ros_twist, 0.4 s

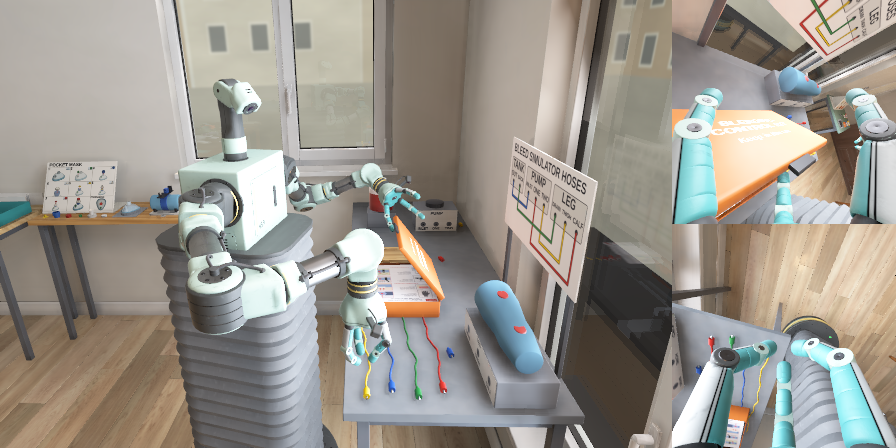R 445 -304 238, 0 0 -100, -100 -1 0, 21, tips 0 -18 147, 16 9 147, -16 10 147. L 438 436 292, 73 -53 -42, 29 -32 90, 142, tips 0 82 146, 71 -41 147, -72 -42 147. Base. Camera 633 -1063 828, -28 89 -35, 96 29 -3

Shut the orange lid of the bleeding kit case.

right_twist: {linear: {x: 0.000, y: 0.000, z: 0.000}, angular: {x: 0.00, y: 0.00, z: 0.00}}
right_gripper: {position: 0.021}
right_thumb: {thumb_x: 0.000, thumb_y: 0.000, thumb_z: 0.000}
right_index: {index_x: 0.000, index_y: 0.000, index_z: 0.000}
right_middle: {middle_x: 0.000, middle_y: 0.000, middle_z: 0.000}
left_twist: {linear: {x: -0.078, y: -0.072, z: -0.069}, angular: {x: 0.19, y: -0.14, z: -0.26}}
left_gripper: {position: 0.142}
left_thumb: {thumb_x: 0.000, thumb_y: 0.000, thumb_z: 0.000}
left_index: {index_x: 0.000, index_y: 0.000, index_z: 0.000}
left_middle: {middle_x: 0.000, middle_y: 0.003, middle_z: -0.001}
cmd_vel: {linear: {x: 0.000, y: 0.000}, angular: {z: 0.000}}
